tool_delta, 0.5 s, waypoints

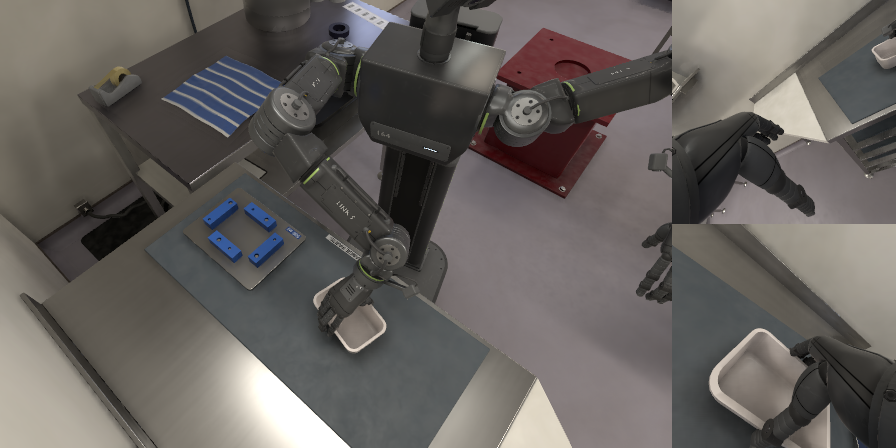R 26 793 317, 0 100 0, -82 0 -57, 81, tips 13 -18 99, 18 89 104, 3 93 102, -10 88 102, -23 87 86. L 502 570 314, 0 100 0, 43 0 90, 81, tips 13 10 103, 18 -89 104, 3 -90 105, -11 -90 102, -24 -88 86. Base. Camera 844, 0 82 57, 100 0 0

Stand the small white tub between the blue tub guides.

R500500480500500500498t500506502i499490503m500497502r500498500l500498501 L500499500500500500500 B500500500
